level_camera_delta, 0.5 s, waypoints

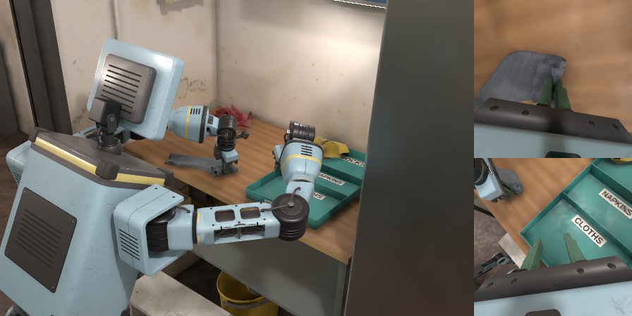R 159 830 1485, -16 83 54, 96 1 27, 43. L -43 946 1674, -4 96 28, 40 27 -87, 7. Base. Camera 969, 0 47 88, 100 0 0

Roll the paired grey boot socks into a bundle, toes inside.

R500500500 L526490478488497493499 B500500500
